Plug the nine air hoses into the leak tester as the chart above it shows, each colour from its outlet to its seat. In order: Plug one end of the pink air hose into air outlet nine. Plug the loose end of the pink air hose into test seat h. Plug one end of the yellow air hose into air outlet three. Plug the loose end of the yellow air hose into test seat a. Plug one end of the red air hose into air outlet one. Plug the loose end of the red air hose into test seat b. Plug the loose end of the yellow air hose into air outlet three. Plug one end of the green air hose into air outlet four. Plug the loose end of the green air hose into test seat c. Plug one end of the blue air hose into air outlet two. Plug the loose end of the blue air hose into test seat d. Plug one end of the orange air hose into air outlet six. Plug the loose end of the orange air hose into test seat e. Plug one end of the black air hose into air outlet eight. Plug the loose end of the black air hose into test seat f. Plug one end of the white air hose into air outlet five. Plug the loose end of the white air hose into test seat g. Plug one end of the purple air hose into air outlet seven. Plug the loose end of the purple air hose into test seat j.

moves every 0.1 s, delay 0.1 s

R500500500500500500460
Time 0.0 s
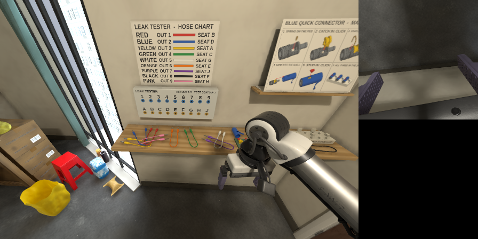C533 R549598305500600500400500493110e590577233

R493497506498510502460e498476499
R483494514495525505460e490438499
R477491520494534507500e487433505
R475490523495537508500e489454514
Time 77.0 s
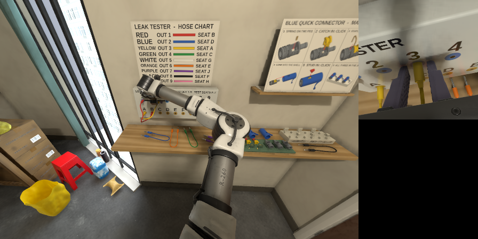C533 R468576418503566575600500497027e539556323

R512473468500498500500
R527485461501496501500
R540506463501495501500
R546519466501494500500
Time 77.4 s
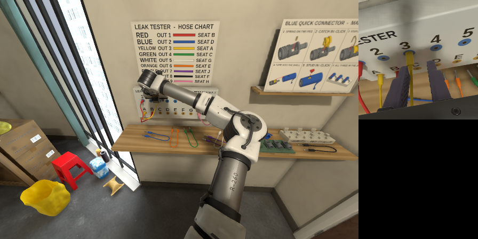C533 R474568407500565576600500500027e549552316

R545524467501493500500
R541533471502493500500
R537542478503494500500
R530550485504495501500
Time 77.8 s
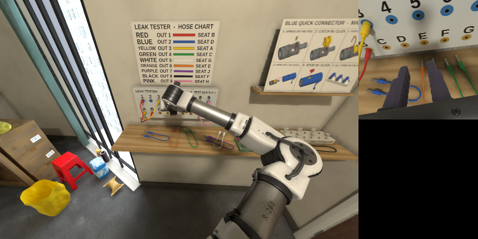C533 R493579393492563577600500510027e571563299

R523553490505495501500
R519554493506495501500
R518554497506496501496
R519548507508497501500
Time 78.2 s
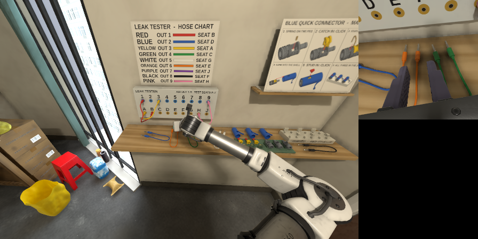C533 R504601388486557581599500517027e582583284

R518540516509498502500e502542481
R514528517507499502506
R509517513505500501500
R504507507503500500500
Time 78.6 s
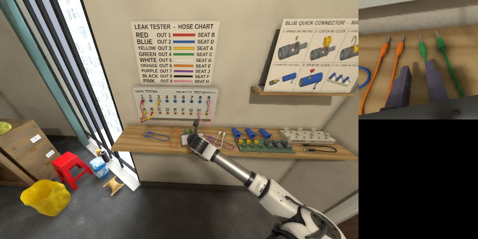C533 R512619393481546587598501521023e583601276

R502502502
hold
R500500500
R499500502
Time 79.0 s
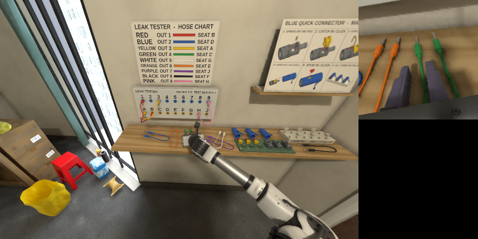C533 R513621395481544588598500521023e583604276

R498501512498499500500
R497503523496498499500
R497504526496498499500
R497505523497499499500e493488521
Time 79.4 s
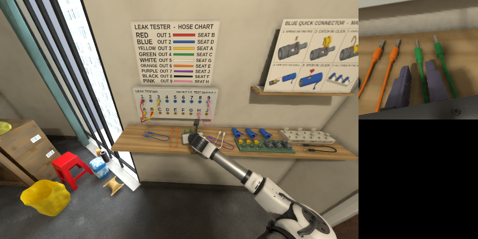C533 R512621400480547586598500522023e582601281

R498506519498500500500
R498507515499500500500
R497508512
R497508510500500500477
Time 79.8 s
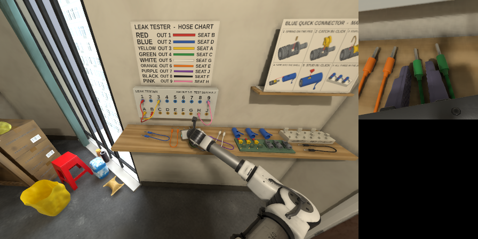C533 R511624409480550584597501523023e578598289

R498505506
hold
hold
hold
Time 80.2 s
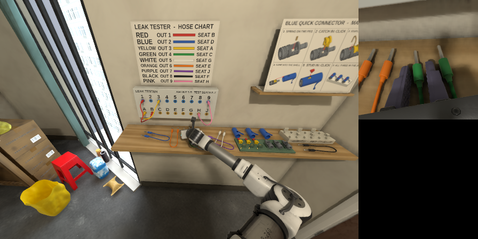C533 R510626412480550584597500523023e577600291

hold
R499498498
R493485490
R486470482
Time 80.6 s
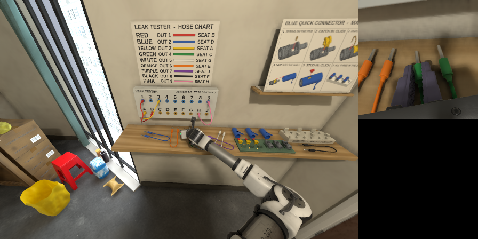C533 R510626412480550584597500523012e577600291

R484460480500501500500e503477501
R485455483500503500500e501472505
R488449489500505500500e498469509
R491444494499507500500e495465514
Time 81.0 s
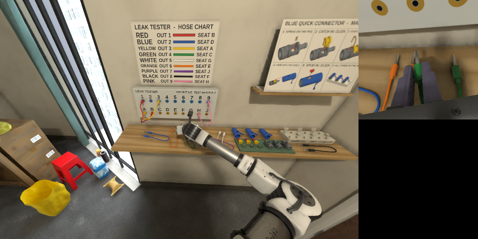C533 R504610404482550585598501521012e578591291

R492442496499508500500e491461515
R492442496500508500500e489461514
R492441496501508500500e486459513
R491442496500508500500
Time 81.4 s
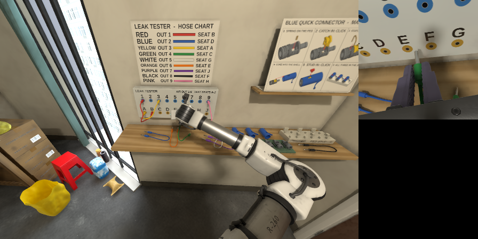C533 R500585401491550586600501510012e575575297

R485445497500508500500
R477453498500507499500
R464477500500505499500
R457503503
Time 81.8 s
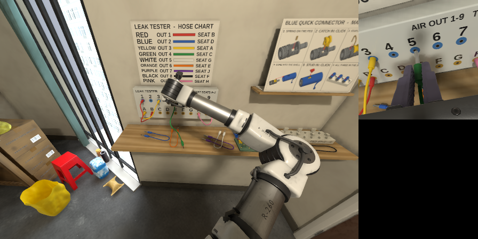C533 R493561400501550586600500498012e566558303

R469525508
R486535511
R496530516
R499520518
